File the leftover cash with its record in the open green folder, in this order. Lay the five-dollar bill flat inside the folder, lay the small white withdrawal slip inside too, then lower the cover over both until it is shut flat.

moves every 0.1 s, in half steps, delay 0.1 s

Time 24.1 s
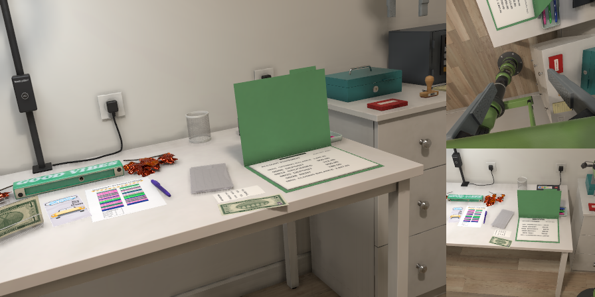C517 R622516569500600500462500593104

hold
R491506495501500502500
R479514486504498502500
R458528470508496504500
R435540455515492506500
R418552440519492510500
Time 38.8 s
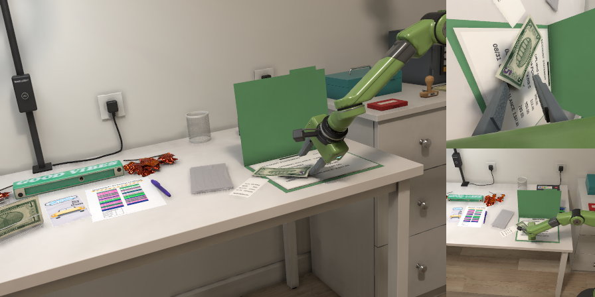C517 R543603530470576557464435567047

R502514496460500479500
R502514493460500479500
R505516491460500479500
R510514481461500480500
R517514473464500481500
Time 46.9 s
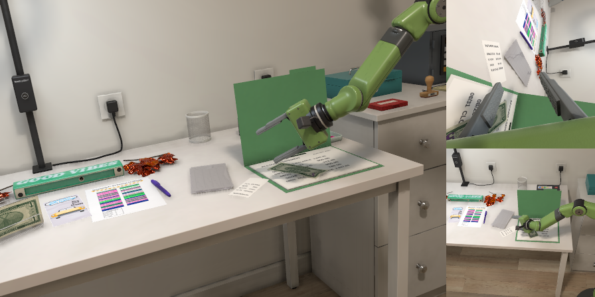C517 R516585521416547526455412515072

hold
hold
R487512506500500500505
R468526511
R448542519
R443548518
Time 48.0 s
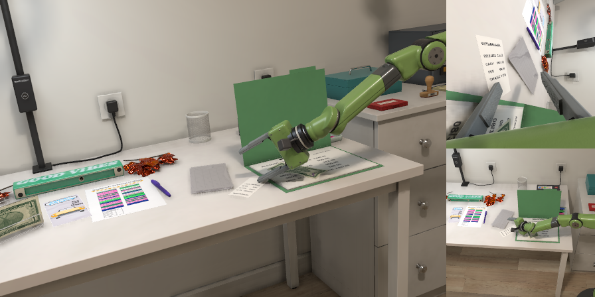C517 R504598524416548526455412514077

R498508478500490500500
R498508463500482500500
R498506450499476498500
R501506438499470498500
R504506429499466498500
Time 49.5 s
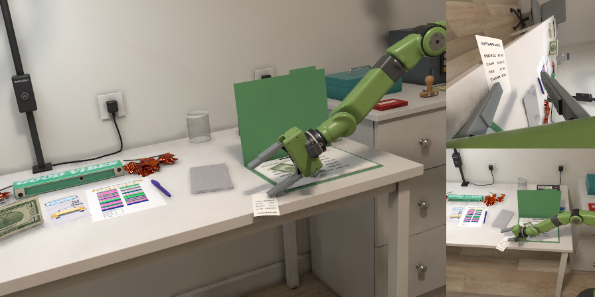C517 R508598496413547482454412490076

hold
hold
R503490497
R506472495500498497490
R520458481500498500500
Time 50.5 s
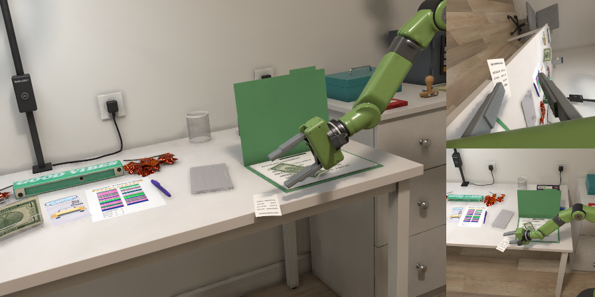C517 R520589485411542481459409492066

R521498478
R510500490498500501500
hold
hold
R499500498
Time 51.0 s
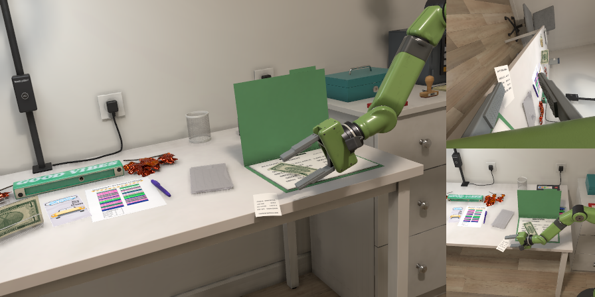C517 R524589481410539481461408492066

hold
hold
hold
R497522500
R494544499
R492568499
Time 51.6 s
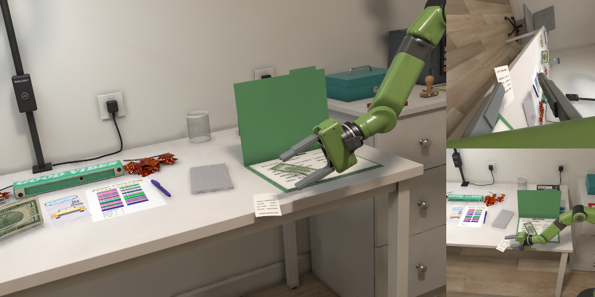C517 R524590481410539481462408492066

R487574497
R479572496
R471558493
R461536493
R457516491
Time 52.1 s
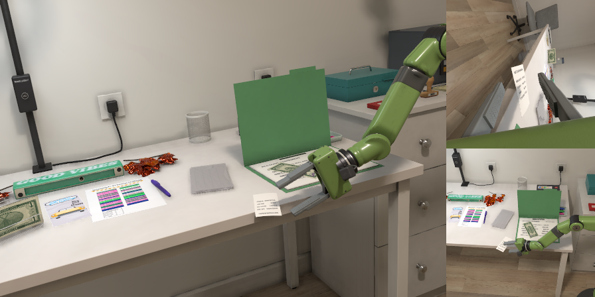C517 R520606480410539481461408492066

R455504493
R464498491
R478498495
hold
hold
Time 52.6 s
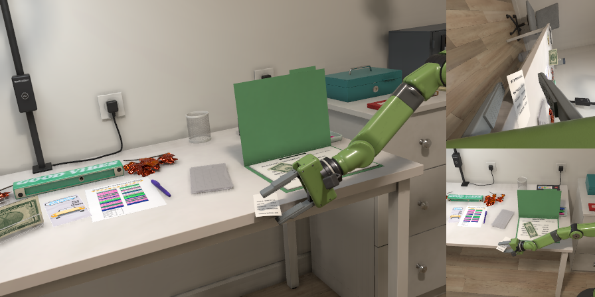C517 R511607478410539481461408492066

R500498500501500502460
R500500500501500502460
R500500500500500500460
hold
R500500500500500500460
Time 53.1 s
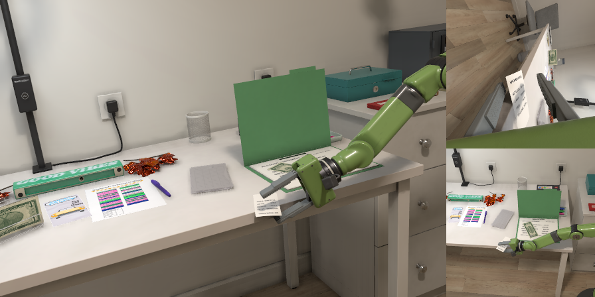C517 R511607478410539481462408492056

R500500500500500500460
R500500500500500500471
hold
hold
hold
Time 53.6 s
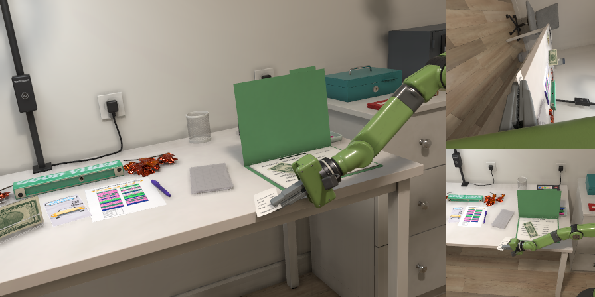C517 R511607478410539481462408492001

hold
hold
R500480500
R498458501
R493438508499500498500
R492440522495502494500
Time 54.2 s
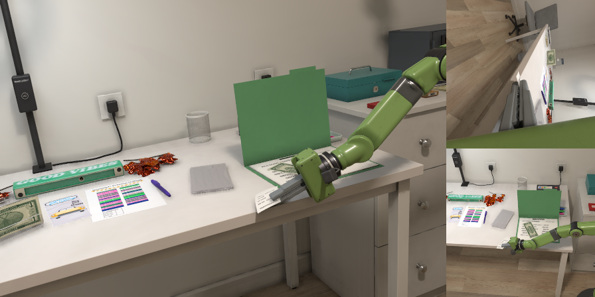C517 R511603478410539481462408492001

R485446548489504486500
R481456572482506478500
R483472578484508477500
R490482564489510480500
R498490551495510484500
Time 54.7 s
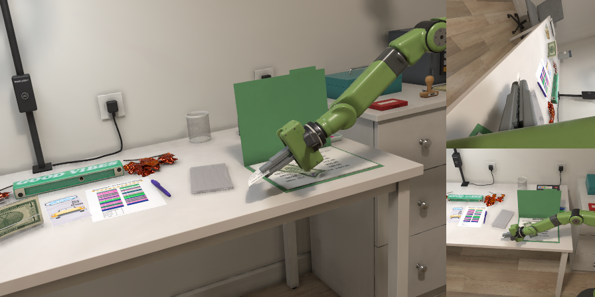C517 R507592491415549480450413503001

R499490547496510485500
R499492547496510485500
R501488546497510487500
R502484547500514487500
R505484550503516487500
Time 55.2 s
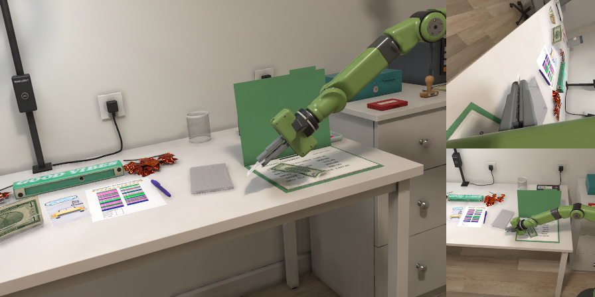C517 R507590502420558486441420510001

R507482553503520487500
R512480565507526489500
R516476580507534489500
R521476586510540490500
R527480584509542492500
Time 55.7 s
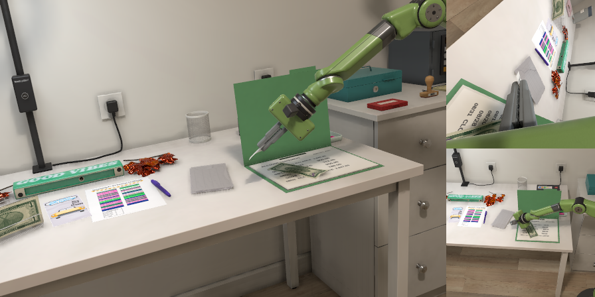C517 R510585517425566503436426519001

R532482577513542497500
R535484572513542500500
R542488564513542503500
R546494560512542506500
R554502557512540508500
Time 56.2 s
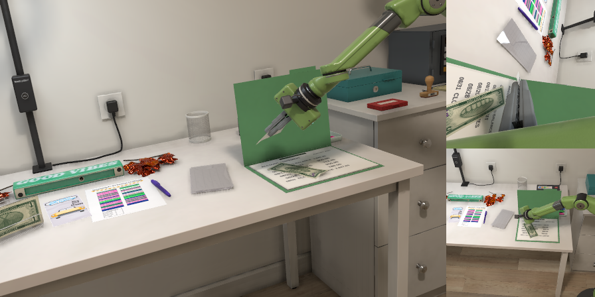C517 R518581534432565534444424533001

R562508558512540508500
R573516554513540510500
R578520552514540511500
R581524545514536511500
R577524541513530510500
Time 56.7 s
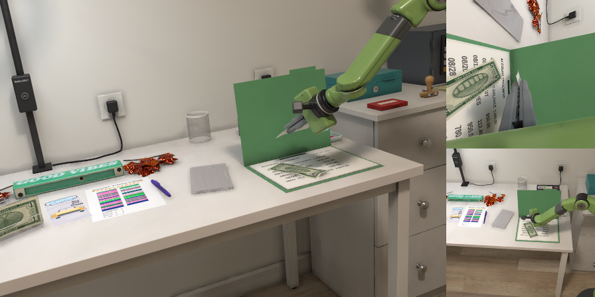C517 R533584547442554560463416540001

R561518530511522507500
R543512522508516504500
R526504513504508502500
R521504506504506502500
hold
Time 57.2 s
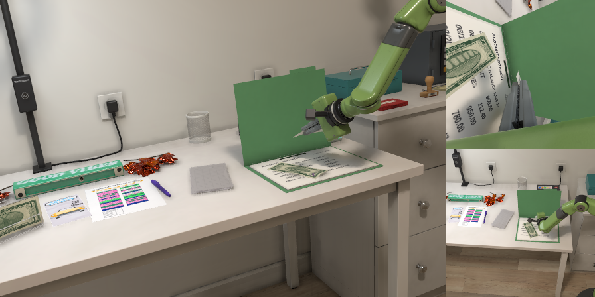C517 R545587553449548571472412539001

R506502501
hold
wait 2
R501520502
R503540503
R504556505
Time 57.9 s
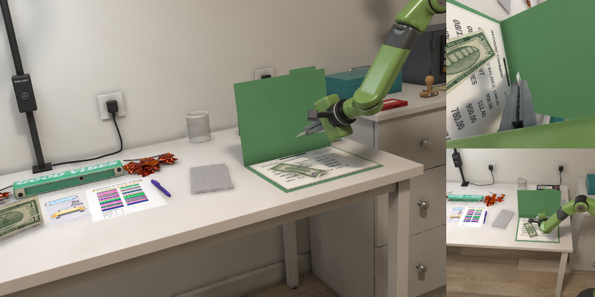C517 R546588553449547572473412538001

R500556503
R500548503
R498536501
R501520502
hold
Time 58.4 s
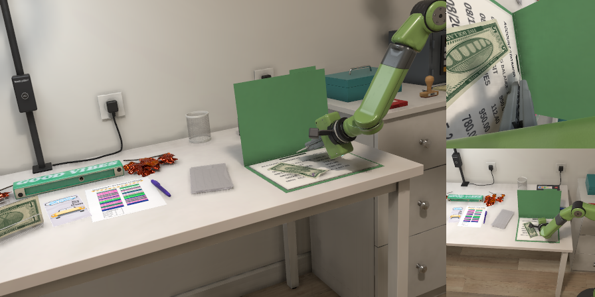C517 R546599554449546573473411538001

hold
hold
R500500500500500500540
R500500500500500500540
R500500500500500500540
R500500500500500500540
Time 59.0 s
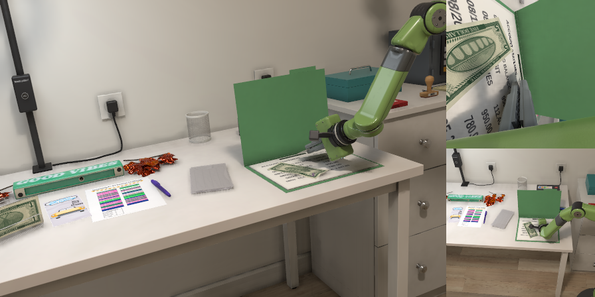C517 R546600554449547572473412538005

R500500500500500500534
hold
hold
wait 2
R499500498496500498500
R499502498492500496500
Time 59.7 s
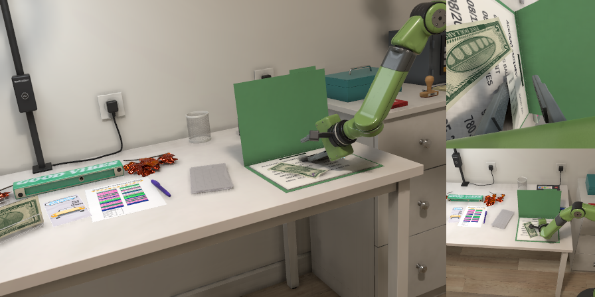C517 R546600554449547572473412538044

R498504501485500491500
R500508500481500487500
R498508501475500482500
R500508500470500478500
R500508503465500477500
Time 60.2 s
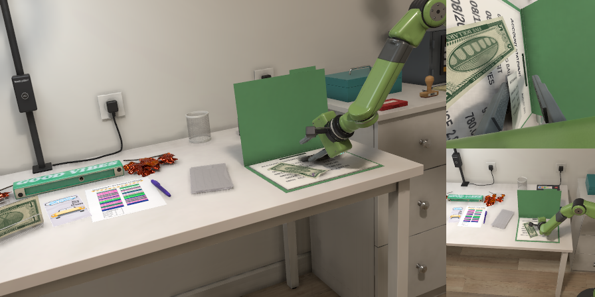C517 R546602554454559566466419548044

R500510500464500475500
R500512500465500477500
R500512500465500477500
R502512499465500477500
R502512496464500475500
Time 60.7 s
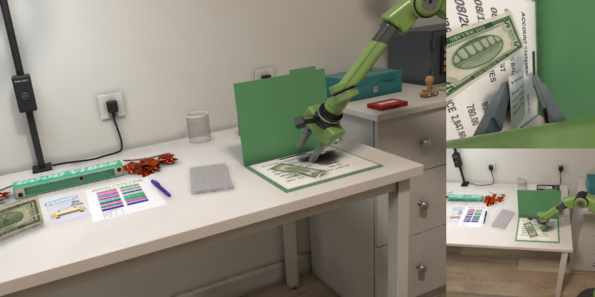C517 R546604555468582547453443567044

R505514493464500475500
R507514489464500475500
R512514483465500477500
R516512472467498478500
R521508462475498485500
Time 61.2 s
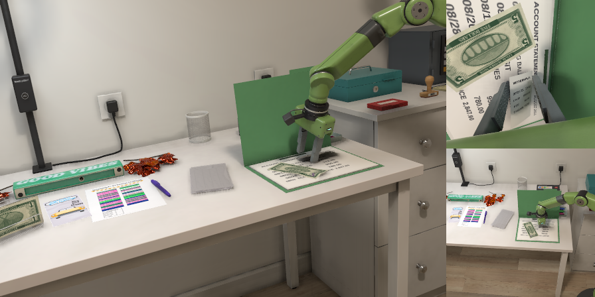C517 R547607553486597522445474579044

R525504461485498491500
R523502465495500497500
R517500476
R508500488
hold
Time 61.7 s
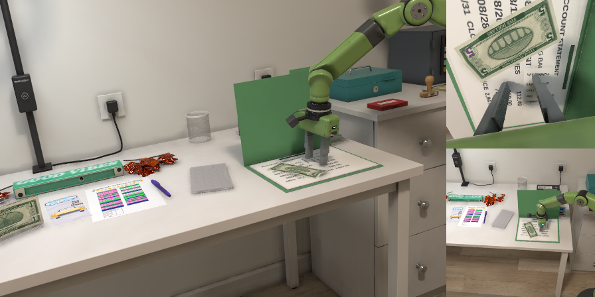C517 R552608545493599510443488581044

hold
hold
R500480500
R500456503
R499424511
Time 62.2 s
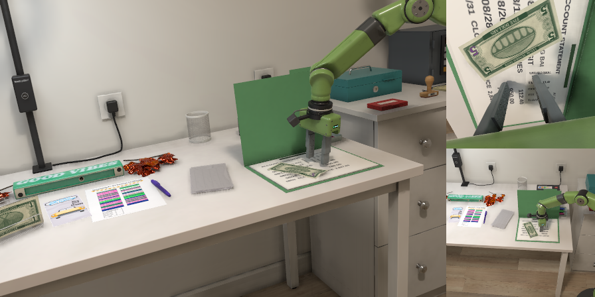C517 R553606545493599510443488581044

R500406523498502501500
R499390534498504501500
R502386540497504503500
R499382547497506503500
R499384550495506504500
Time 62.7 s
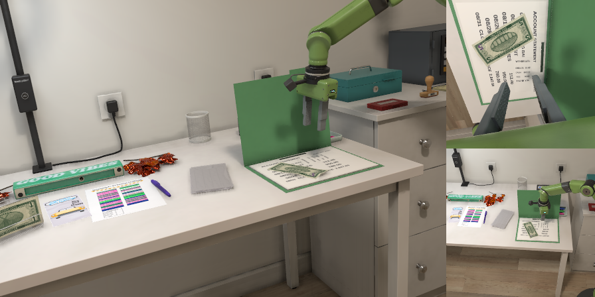C517 R553583551491599509445488582044

R499384552495506504500
R504390553493506503500
R506394552491508505500
R504396553488510507500
R498402558485512510500
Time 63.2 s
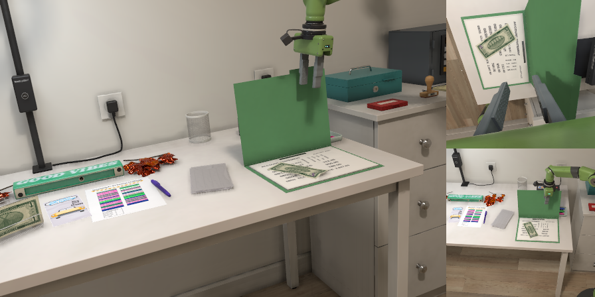C517 R553556563488599503450491586044

R493410570482512512500
R489434578480514514500
R488460577483512514500
R490482560488510510500
R493492539493506508500
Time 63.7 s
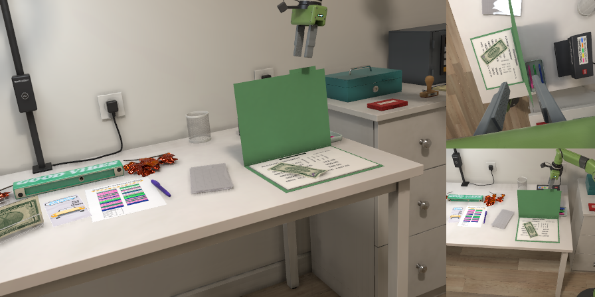C517 R551539580478597491460499591044

R497498518
hold
hold
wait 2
R500518497
R502534496498500501500
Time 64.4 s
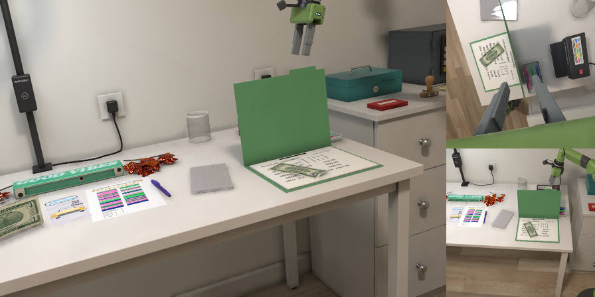C517 R551539583476596490461500592044

R502550496
R502548496
R502542496
R502532493
R505520483504500499500
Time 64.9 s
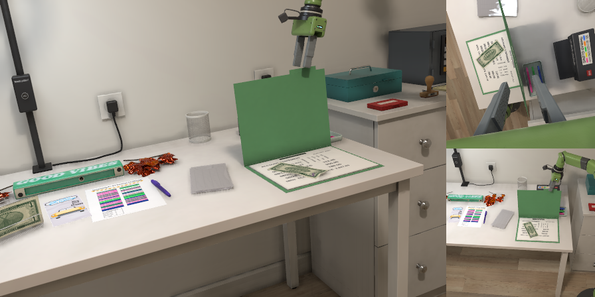C517 R551548582475596489461501592044

R510508471507498499500
R519504451513496500500
R528506436517496499500
R533514419523496497500
R536522414525496495500
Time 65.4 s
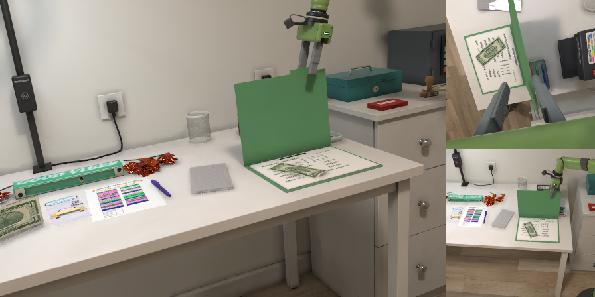C517 R554552574475597495460494591044

R538532410525498495500
R539540409525500495500
R536548411526502497500
R531556418526502497500
R529566425524504498500
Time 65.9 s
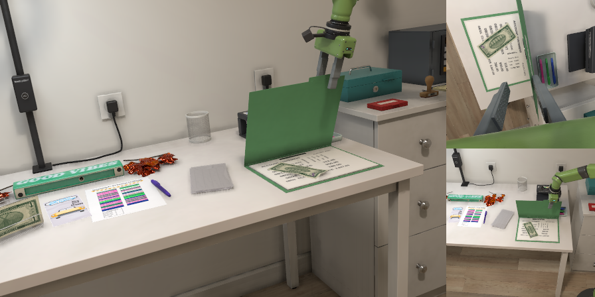C517 R563559554478596515458477588044

R529574430524506498500
R529582438523508500500
R529584443523508500500
R523586453521510501500
R517584461521510504500
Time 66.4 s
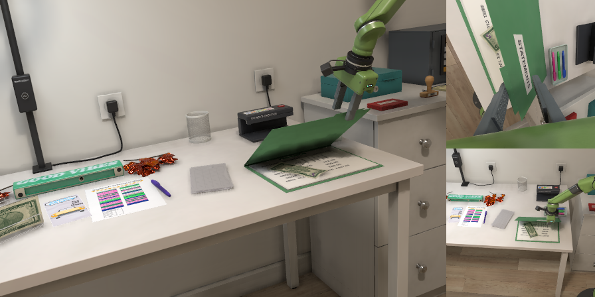C517 R570577538480591535462460583044

R511574473517510505500
R509566480514508504500
R509556485513506503500
R507554487513506503500
R507554489511506504500
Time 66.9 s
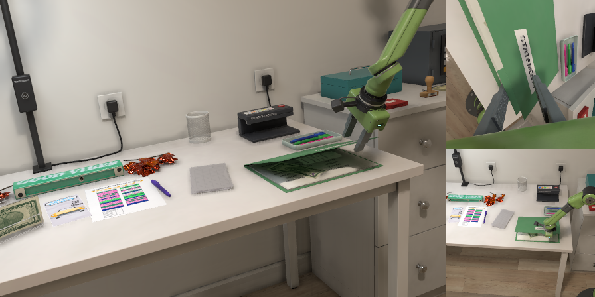C517 R573594531481585549468447579044

R505554491509506505500
R507544489
R507530487504502502500
R507514487
R507508484
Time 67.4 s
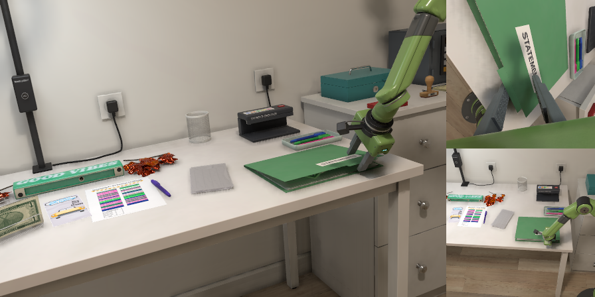C517 R574605529480581555473441576044

R506502485
R506502485
R506500485
R507500487
R505500491
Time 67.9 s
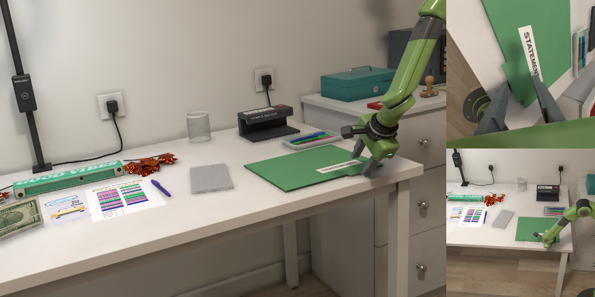C517 R576606525480581556473441576044

hold
hold
hold
R500478500
R502454499500500500540
R510422500500500500540
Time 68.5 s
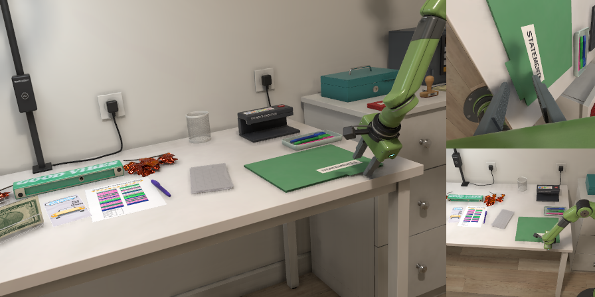C517 R577605524480581556473441576044

R521406501500500500540
R532398502500500500540
R537404504500500500540
R531426503500500500533
R519452505
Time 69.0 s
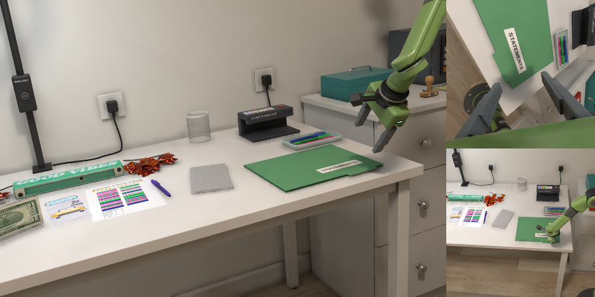C517 R582584524480581555473441576085

R508478504
hold
R500500500
hold
hold
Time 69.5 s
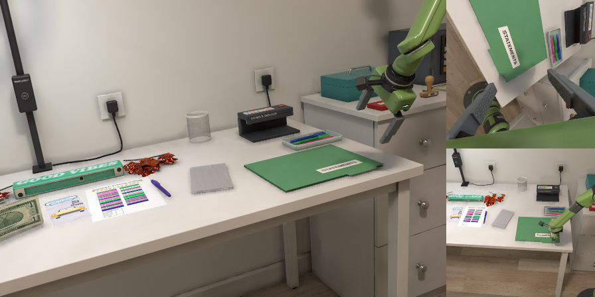C517 R584578525480581555473441576104

hold
hold
hold
hold
hold
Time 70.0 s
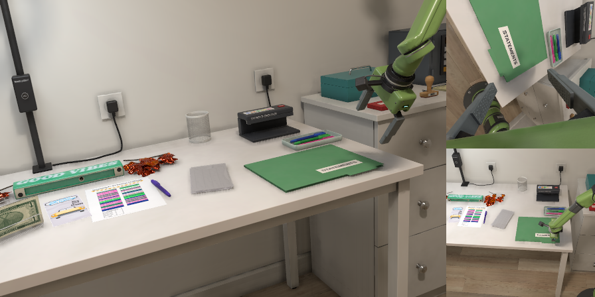C517 R584578525480581556473441576104

done
